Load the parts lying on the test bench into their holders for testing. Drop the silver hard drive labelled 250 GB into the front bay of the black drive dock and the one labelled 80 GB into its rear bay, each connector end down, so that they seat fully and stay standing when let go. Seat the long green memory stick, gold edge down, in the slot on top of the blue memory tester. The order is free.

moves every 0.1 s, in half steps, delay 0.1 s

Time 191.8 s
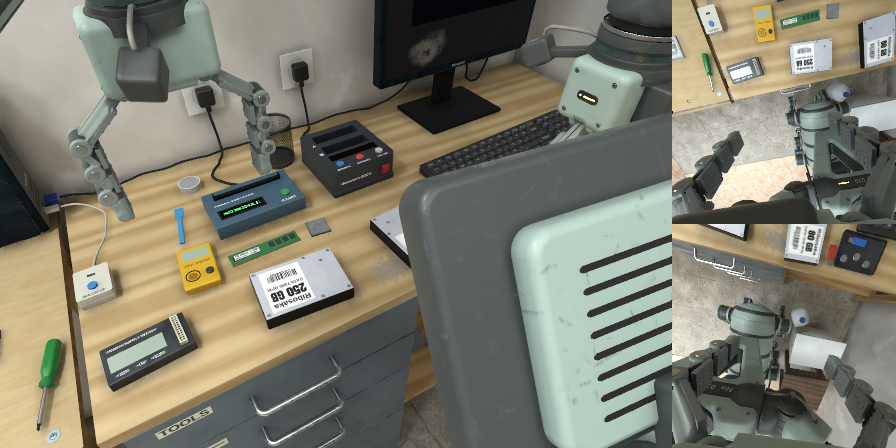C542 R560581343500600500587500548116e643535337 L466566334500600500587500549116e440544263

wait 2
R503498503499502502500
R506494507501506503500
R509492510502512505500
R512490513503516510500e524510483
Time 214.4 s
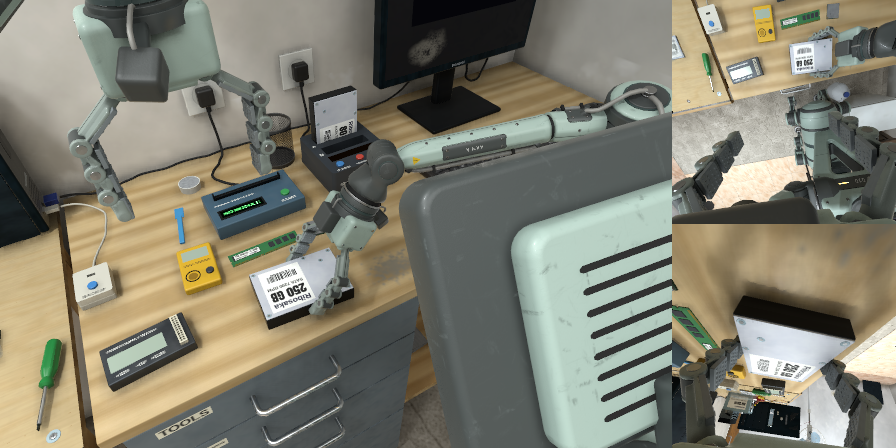C542 R482644371448582477540500409101e599583388 L466566334500600500587500549116e440544263

R497442501
R500444500
R500464500
hold
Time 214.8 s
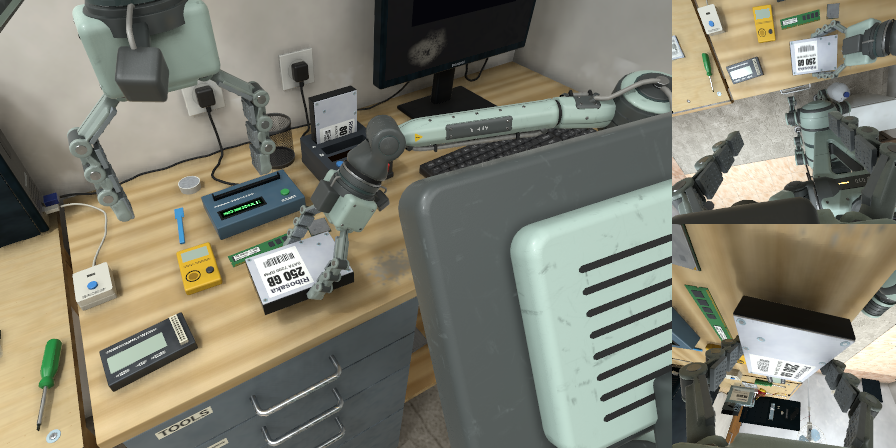C542 R482633371448582477540500408101e599579387 L466566334500600500587500549116e440544263

hold
hold
R504490512506496502500
R505480526516490504500
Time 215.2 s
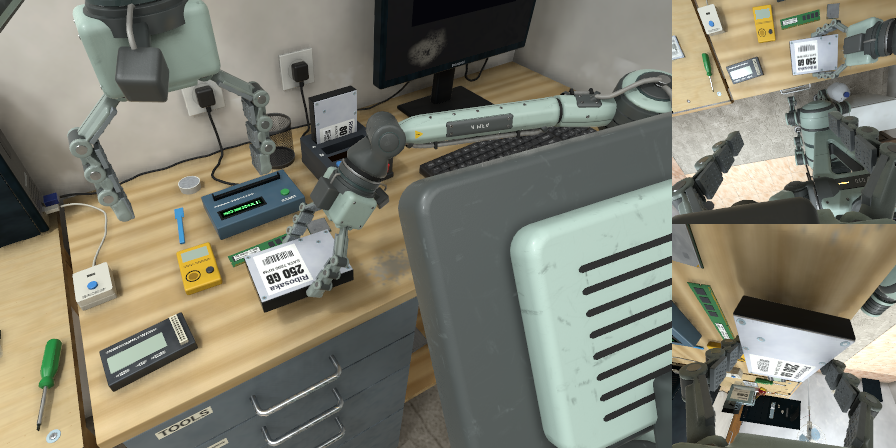C542 R482633372448582478542502409101e600579387 L466566334500600500587500549116e440544263

R509468542528484504500
R513458556538478506500e516474491
R515454568543474506500e514472491
R515454572545474505500
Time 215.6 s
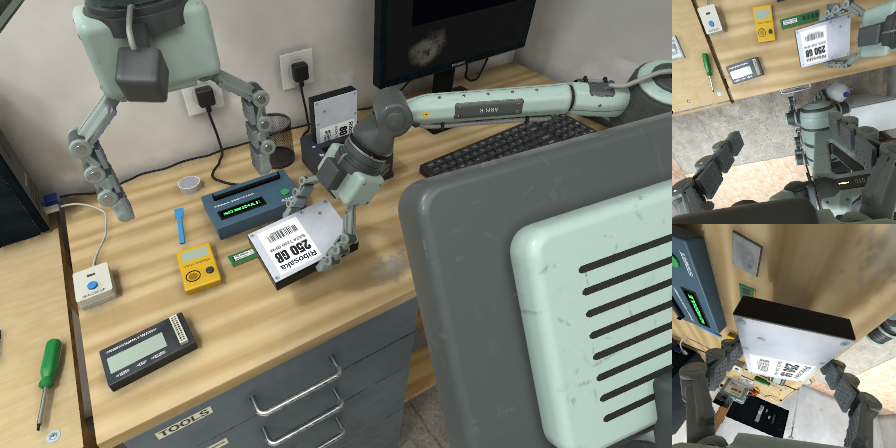C542 R485625383447584492555527421101e602574385 L466566334500600500587500549116e440544263

R515454572549474502500
R515454572549474500500
R515456572548474497500
R515460572546472496500
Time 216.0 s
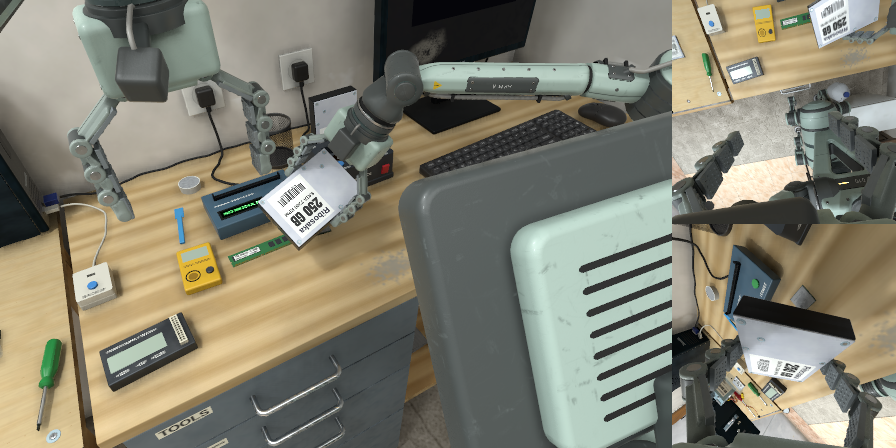C542 R488616400447584512569551449101e605570384 L466566334500600500587500549116e440544263

R515462572548474493500
R515464572549474491500
R516468570547474488500
R518472571546476486500e505486493
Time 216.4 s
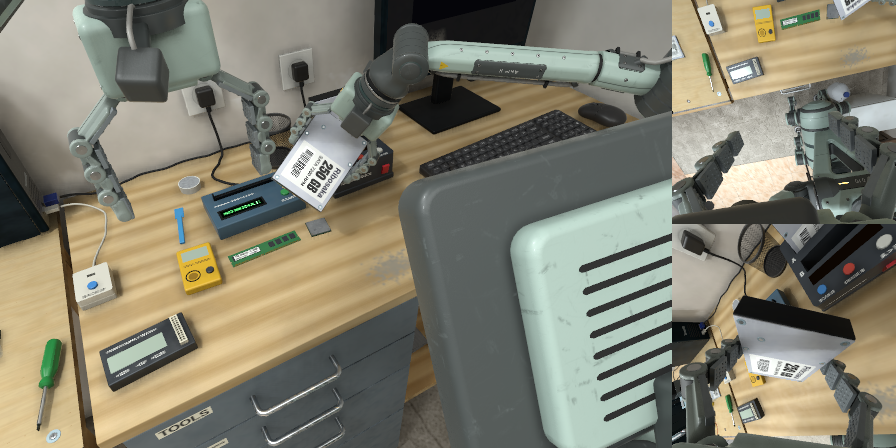C542 R491609416449580531581557486101e607568383 L466566334500600500587500549116e440544263

R516476570545478483500e500484494
R516478570546478481500e500490496
R516484570547478479500e499494497
R516488570545478479500e498498499
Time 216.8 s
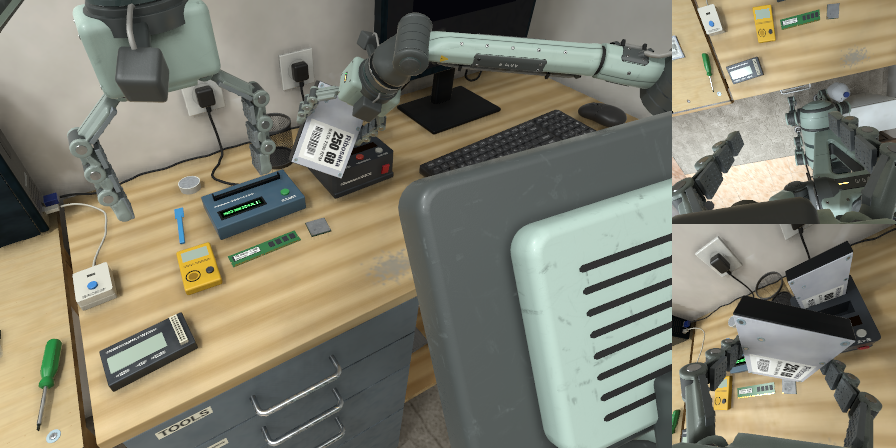C542 R495605432453573550588544519101e606566382 L466566334500600500587500549116e440544263

R514494570544480476500e494498500
R516500570542482473500e492498499
R515504566540482473500
R514504559538484474500
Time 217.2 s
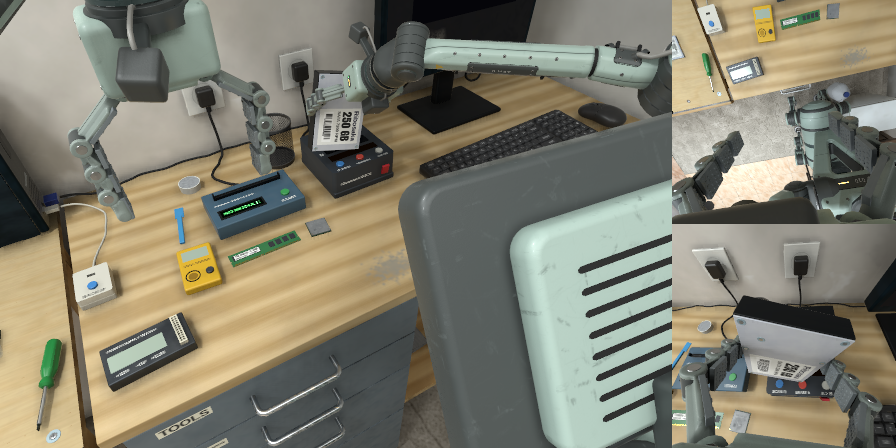C542 R498605448458564565589515543101e605566382 L466566334500600500587500549116e440544263

R509504544529490479500
R506504528518494486500
R504500512508496495500
hold
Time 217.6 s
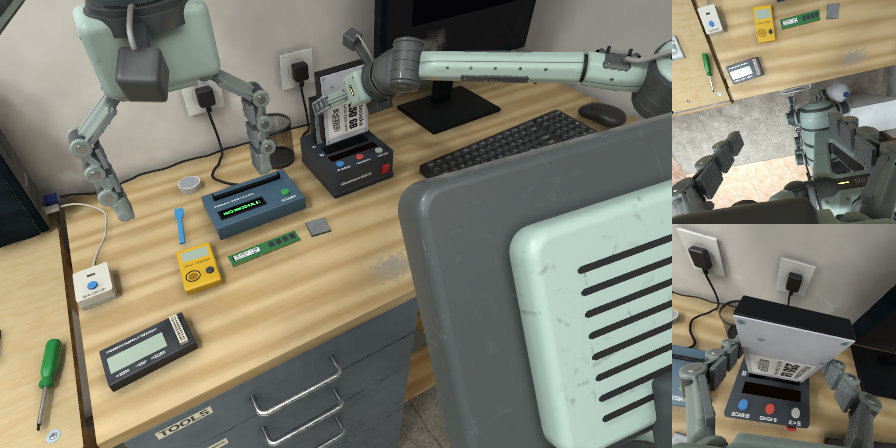C542 R500606455461558572587498549101e604567383 L466566334500600500587500549116e440544263

hold
hold
hold
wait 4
R503500493509500504500
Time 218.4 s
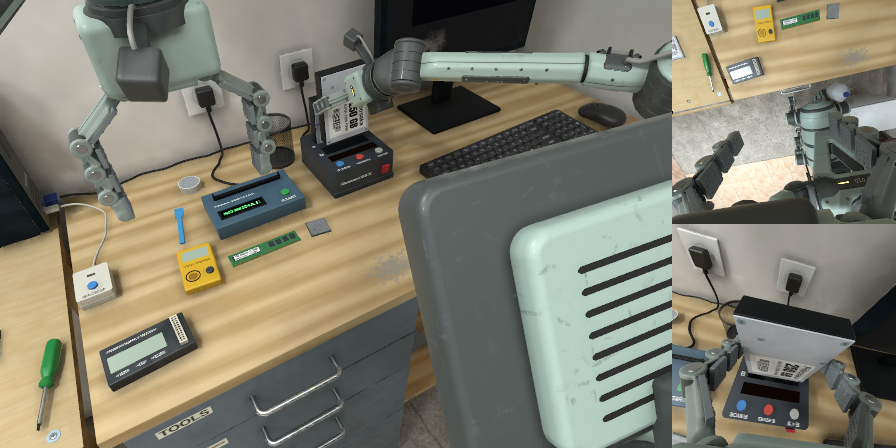C542 R500606455461558572587498549101e604567383 L466566334500600500587500549116e440544263

R507506488518500509500
R508510486520500510500
R508512486518500509500
R508510486517500511500
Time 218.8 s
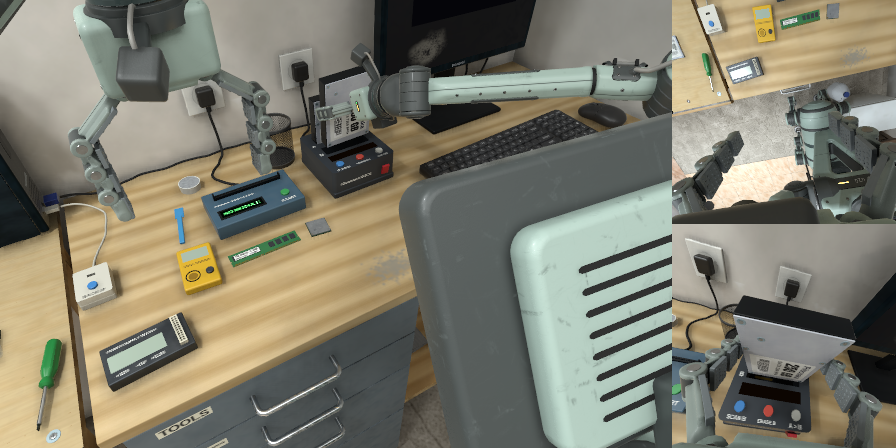C542 R501609453458544579587497548101e609570383 L466566334500600500587500549116e440544263

R507508488515498510500
R504506491510498506500
R501506496
R498504499
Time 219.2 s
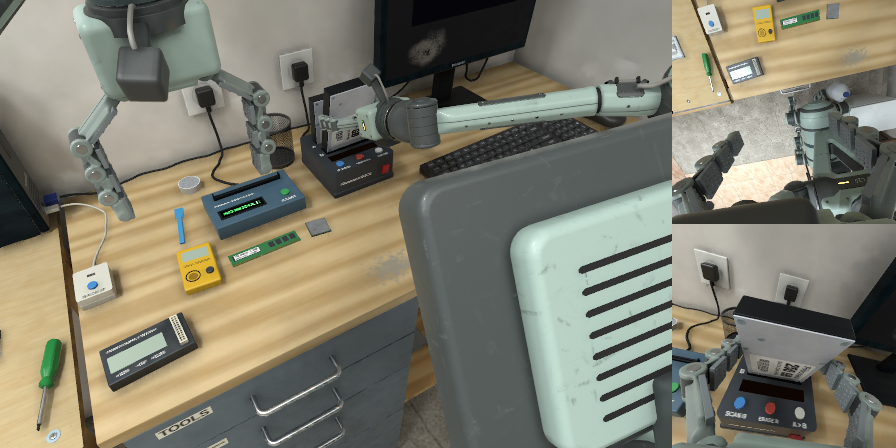C542 R502611451455535582587498549101e612574384 L466566334500600500587500549116e440544263

R497504497
R501502492499500502500
R505502491497500501500
R504506501490500498500
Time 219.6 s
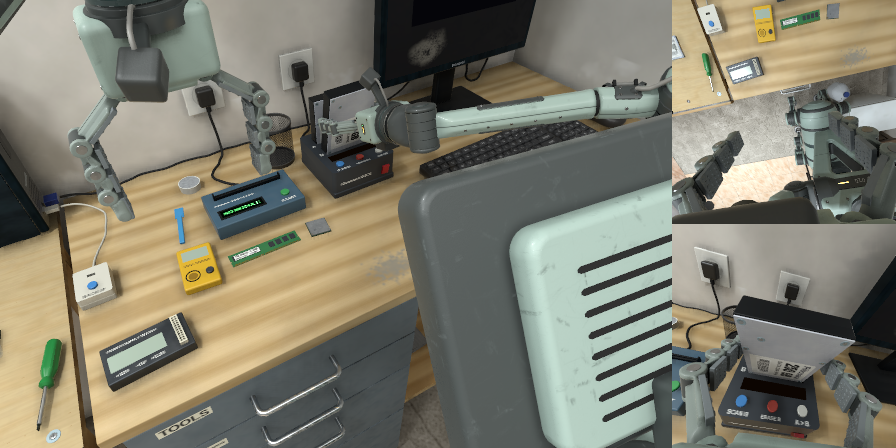C542 R502612450455536582587498549101e612574384 L466566334500600500587500549116e440544263

R499508508483500494500
R498506506487500495500
hold
hold
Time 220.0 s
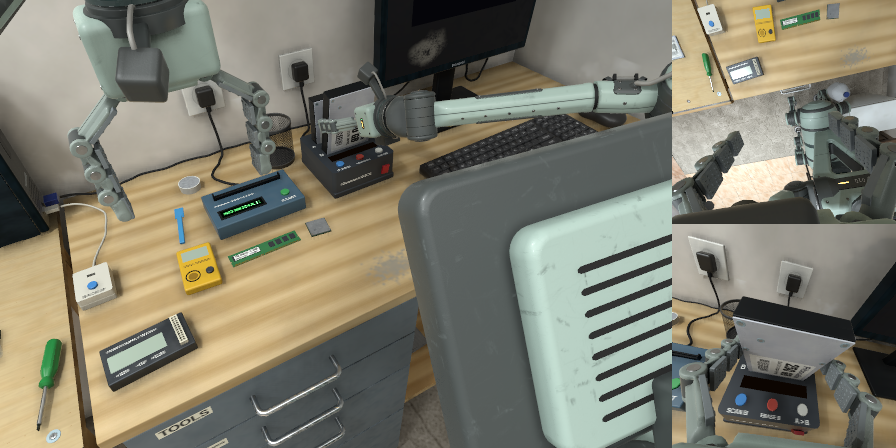C542 R502614451456543579587500549101e611573384 L466566334500600500587500549116e440544263

hold
R498508506490502494500
R493518512481502488500
R491526513480500490500e470488499
R494530510488500493500
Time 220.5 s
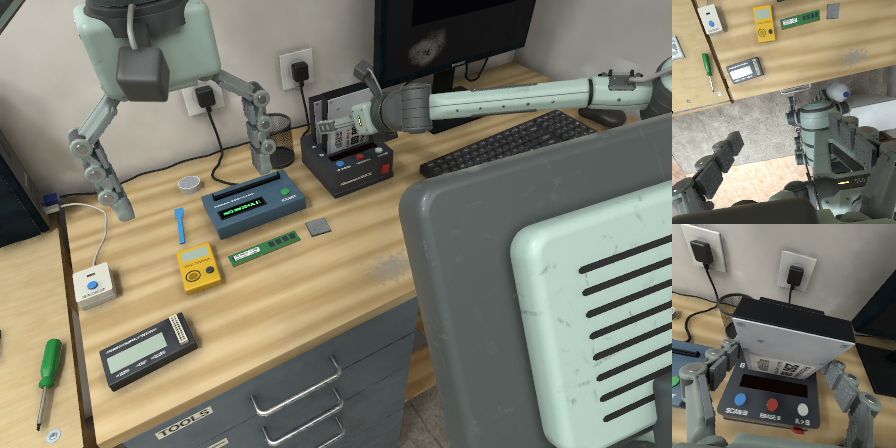C542 R501616453458551575587500549101e608572384 L466566334500600500587500549116e440544263

R498530506495500496500
R499528502
R500522500
R500518500
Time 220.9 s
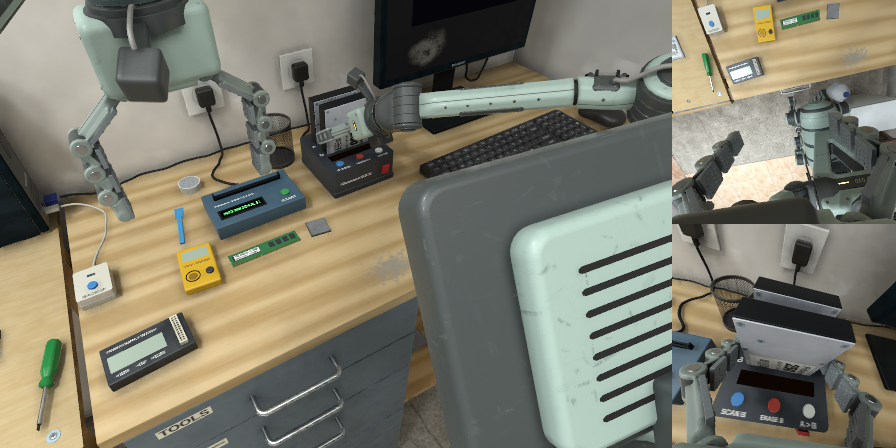C542 R500623454460557572587500549101e605573385 L466566334500600500587500549116e440544263

R500522500
R500528500
hold
R499524497497500497500
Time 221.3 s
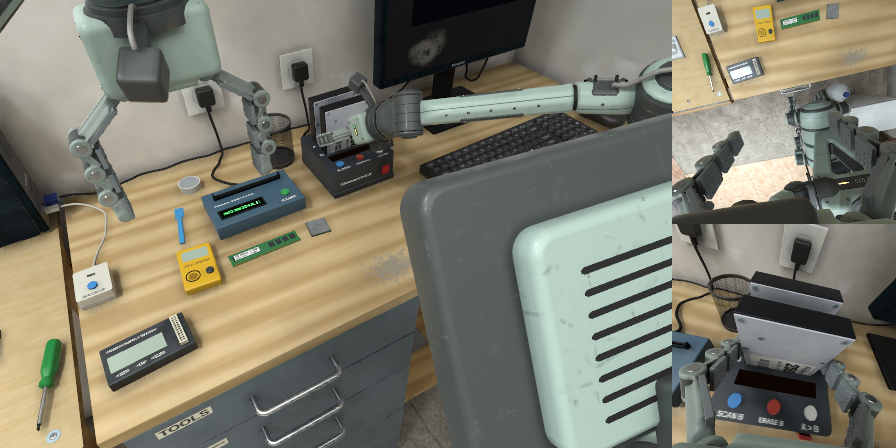C542 R501624455459555573587500549101e605574385 L466566334500600500587500549116e440544263

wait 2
R499516497
R498510499
R498506499
R498504499498500499515
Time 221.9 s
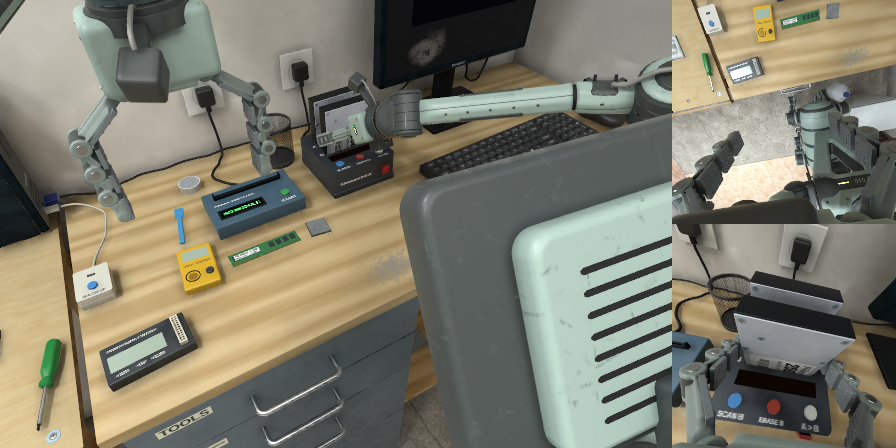C542 R501624455460556572588500548101e605574385 L466566334500600500587500549116e440544263

hold
hold
hold
R500502500
hold
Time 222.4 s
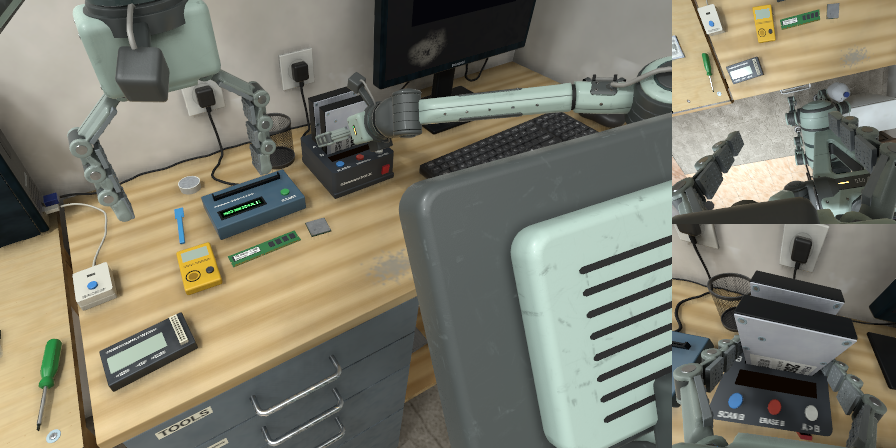C542 R500625455460556572588500548115e605574385 L466566334500600500587500549116e440544263

R501498496
R508494486
R514484473
R525474458
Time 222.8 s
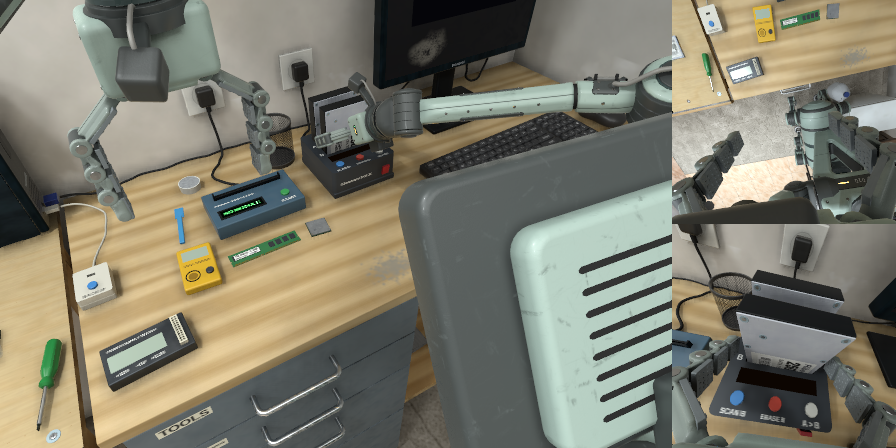C542 R501624453460557572588500548116e606573385 L466566334500600500587500549116e440544263

R529470447
R527472452e534476485
R519482467
R510492485
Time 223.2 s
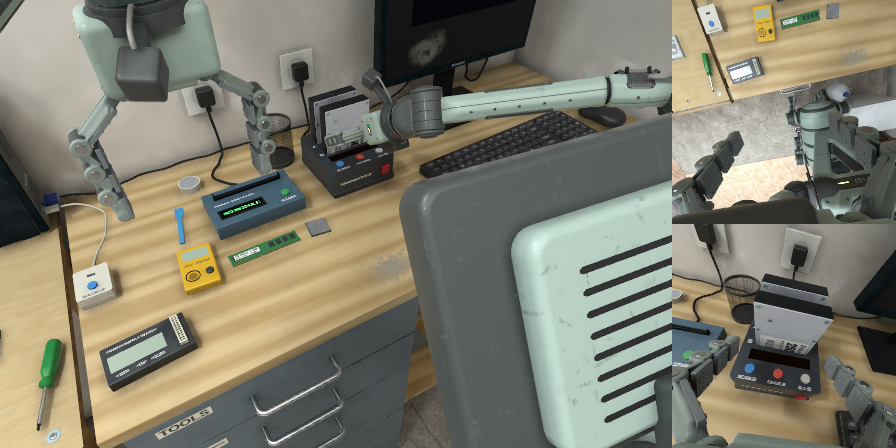C542 R507618443460556572587500548116e614569382 L466566334500600500587500549116e440544263

hold
R500500500
hold
hold
hold
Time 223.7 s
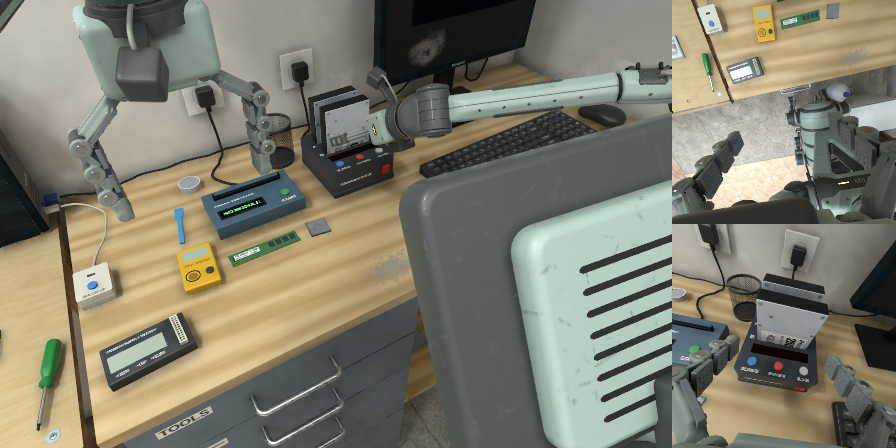C542 R508616441460557572588500548116e615568381 L466566334500600500587500549116e440544263

hold
R499502502
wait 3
R494498493493502502460
R488498487484506507460
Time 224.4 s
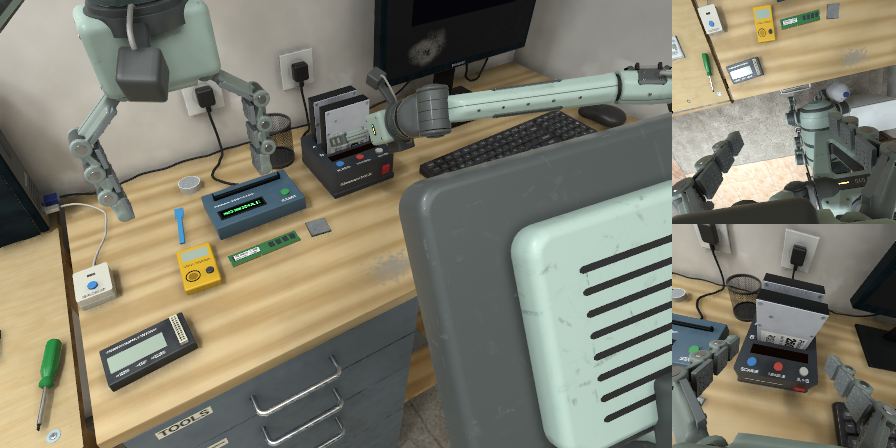C542 R508617441460557572588500548116e615568382 L466566334500600500587500549116e440544263

R479496477475514514460
R472496468466518517460
R467496464461522519460
R464496460458524520460
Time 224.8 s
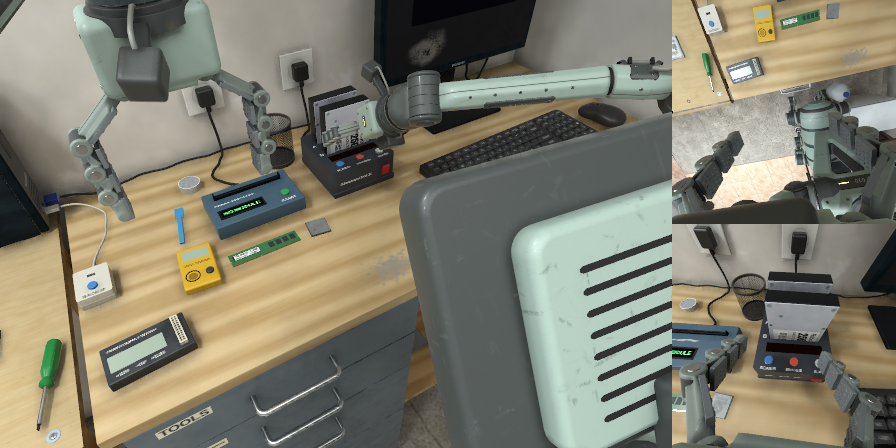C542 R503616435461567563591520536087e609567382 L466566334500600500587500549116e440544263

R464500460457526518466
R464502460457528516500
R464506460458530514500
R464510460459532512500
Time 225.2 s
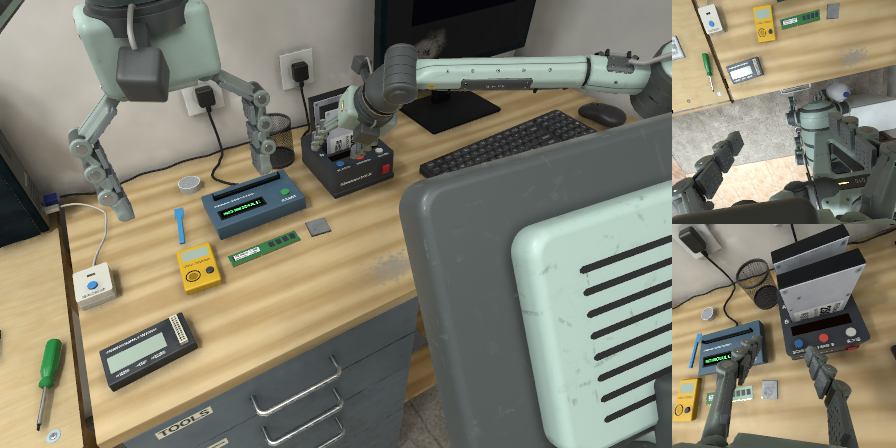C542 R495616426463580546592539506053e600567383 L466566334500600500587500549116e440544263

R464512460460532510500
R464514460458532509500e453502499
R466516461459534508500
R465520459460536504500
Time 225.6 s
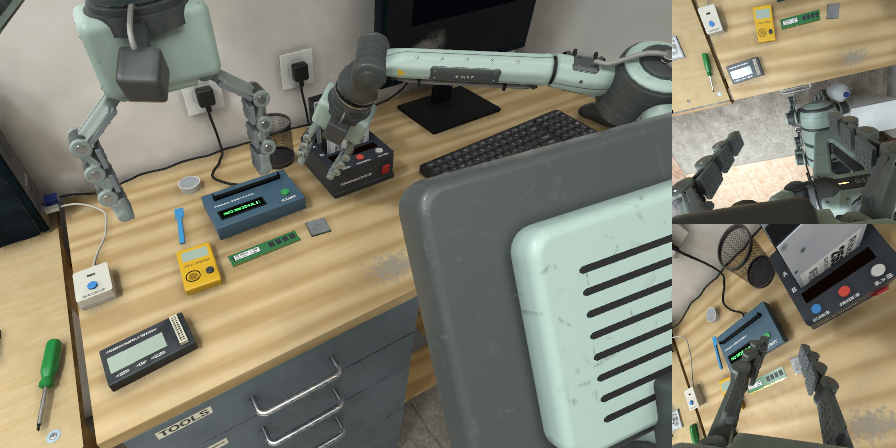C542 R487619418466590527585542469046e589568383 L466566334500600500587500549116e440544263

R465524459461536500500
R464526460461536500500
R464530460462536498500
R466532461464536495500
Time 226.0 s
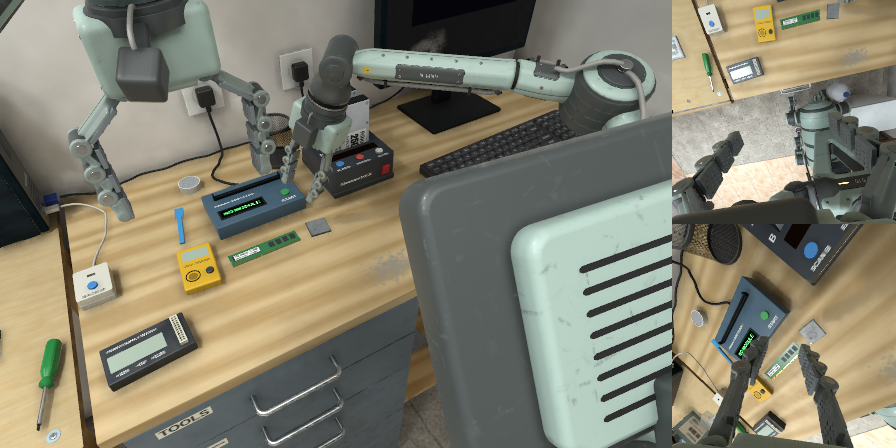C542 R479624408470595508571528436046e577572382 L466566334500600500587500549116e440544263

R468532462464536493500
R471530465469532492500
R476524474477524493500
R485516483486516497500
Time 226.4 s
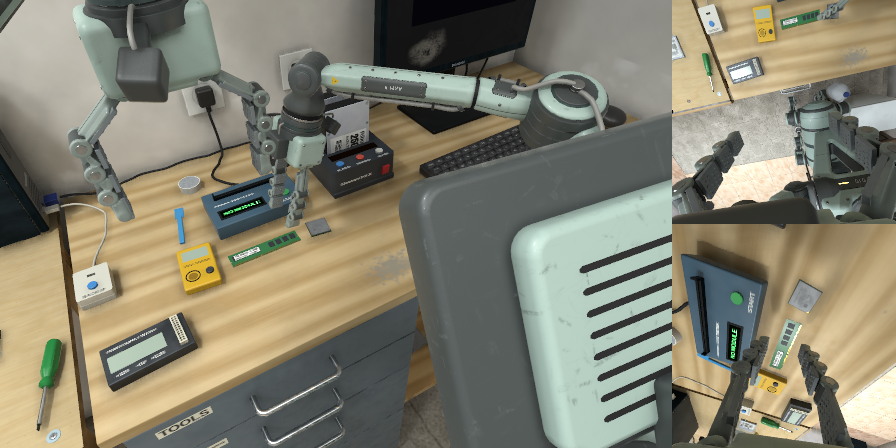C542 R472631400476597490553504415046e566578380 L466566334500600500587500549116e440544263

R494508493494508500500
R498502499
hold
hold
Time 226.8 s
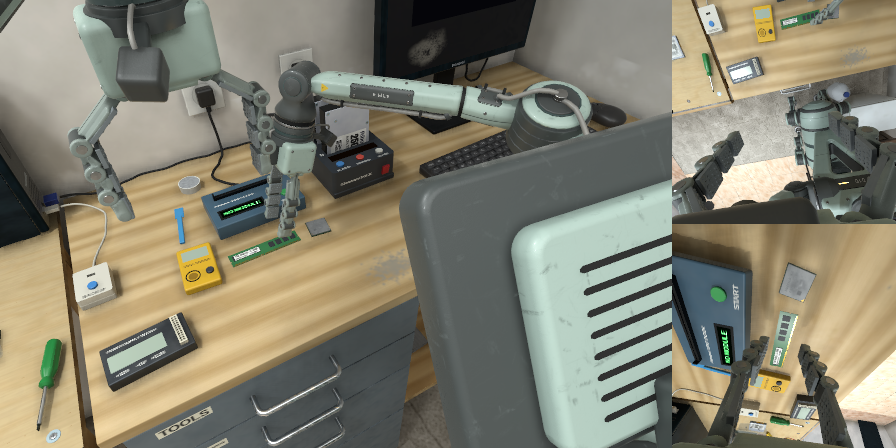C542 R470632399476596487548500412046e565578380 L466566334500600500587500549116e440544263

R500518500
R502536501
R502544501
R500540500
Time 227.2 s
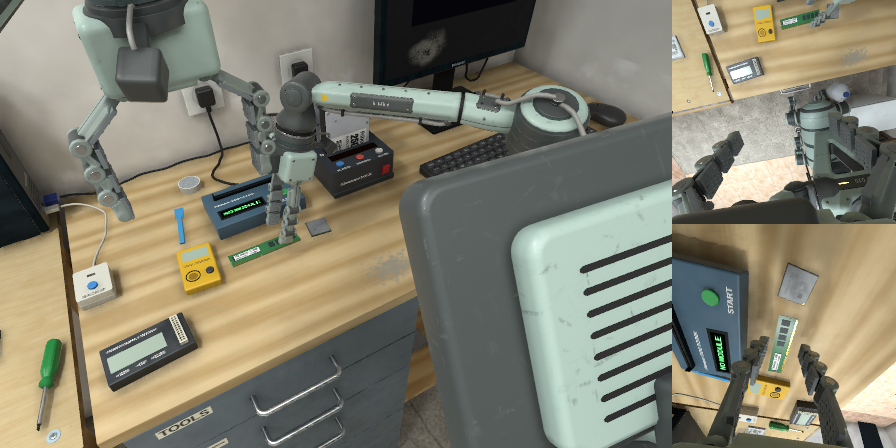C542 R470639399476596487548500412046e566581381 L466566334500600500587500549116e440544263

R500530500
R500520500
R500510500
hold
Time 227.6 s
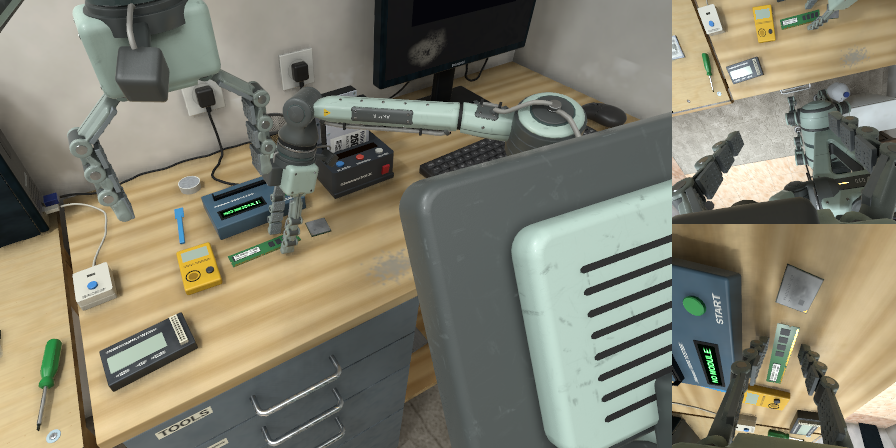C542 R470643399476596487548500412046e566583382 L466566334500600500587500549116e440544263

hold
R500508500500500500490
R500508500500500500490
R500508500500500500490
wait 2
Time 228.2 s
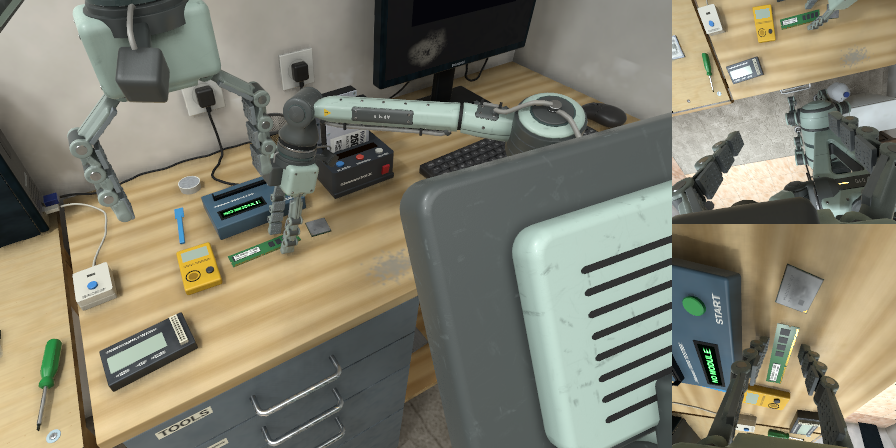C542 R470643399476596487548500412043e567583382 L466566334500600500587500549116e440544263

R499510502501500498490
R499510502500500500490
R499508502500500500490
R499510502500500500490
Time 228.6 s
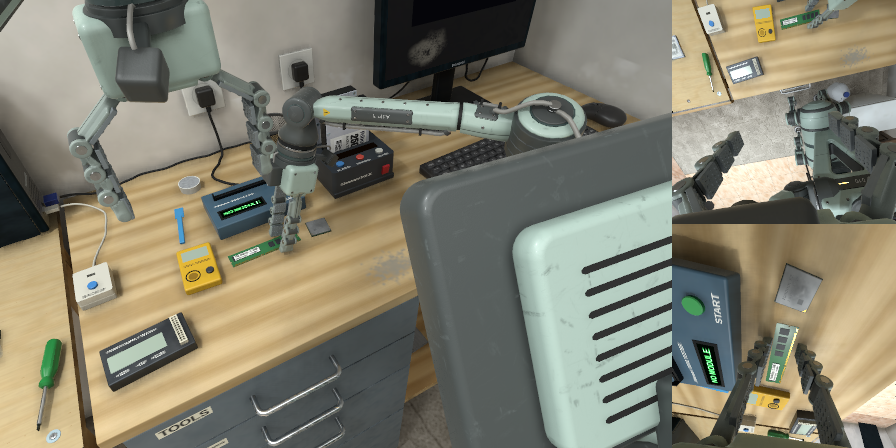C542 R470643399476596487548500412037e566583382 L466566334500600500587500549116e440544263

hold
R499510502500500500490
R499510502501500498490
hold
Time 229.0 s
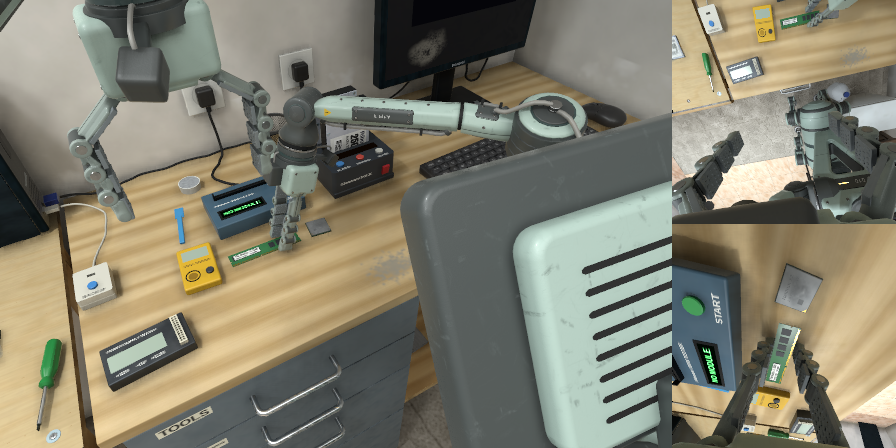C542 R470643399476596487548500412029e566583382 L466566334500600500587500549116e440544263

R499510502500500500500
hold
hold
R499500502 L499506508499492497460e506492496
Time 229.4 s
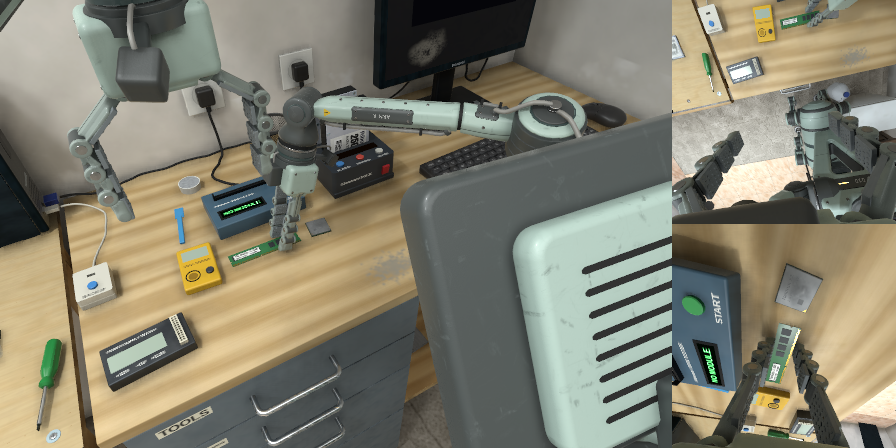C542 R470643399476596487548500412029e566583382 L466566334500600500587500549116e440544263

R499486502 L497512518500482494460e512486496
R502466501503498503500 L497520531499470491460e509494505
R504452500508496507500 L498526538499460487500e502502518
R508452501518492513500 L499532547498454484500e498506523
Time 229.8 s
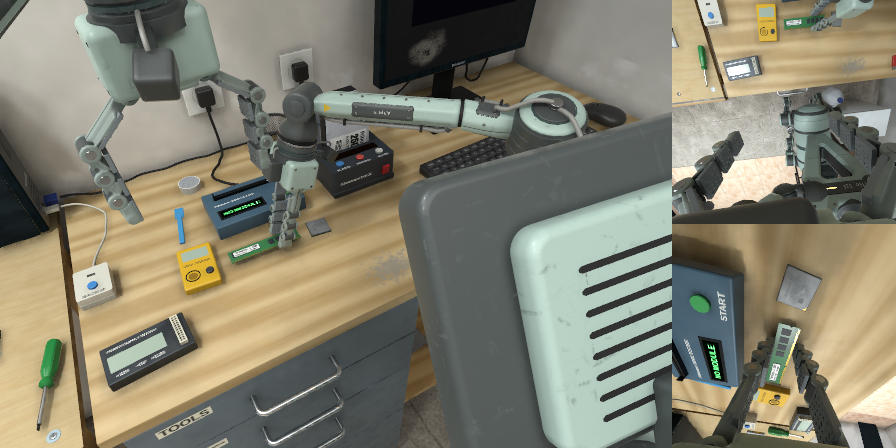C542 R471638399474596488549503413029e569580382 L466569339506600500577496563113e442542265

R513458501526488521500 L496534550498452484460e499508525
R519462501533486530500e590464511 L496532550496450483460e498510527
R522466500536484533500 L496532550493450484460e499510530
R520466497539482532500 L496532550491450484460e501510530
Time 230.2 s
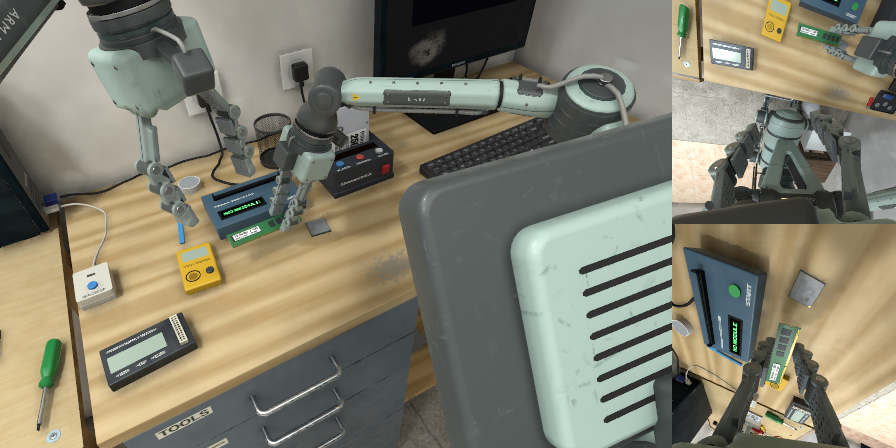C542 R473630399460592504553526420029e582574384 L465575349517599500552491585076e442544269

R520466497539482532500 L496532550491450484460e501512530
R520466497538480534500 L496534550489452483460e500514532
R520466499537480531500 L498532551488452482460e496520537
R520468499535484531500 L496534550485452483500e496524539
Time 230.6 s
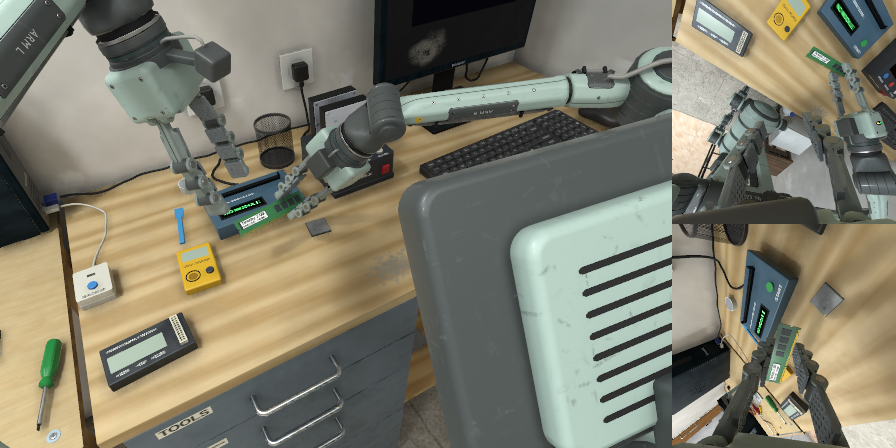C542 R478621399434571524550566444029e606571384 L464583361531595501510496599041e442548280

R519470496533486530500 L496534550485452483500e500522539
R514476497526488523500 L498534551483452483500
R507486498517492513500 L498534549481454482500
R503494499509496505500 L498538551480454484500
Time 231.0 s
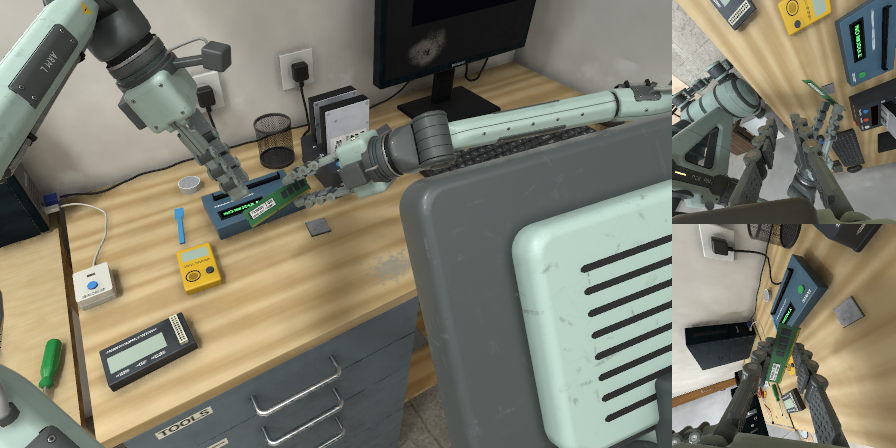C542 R482615398419551530540585466029e616575384 L464591372543590502474511596022e443553289

L500538551479454483500
L500538549477456482500
R499500502500500500500 L500540549477458482500
L503538548476460484500
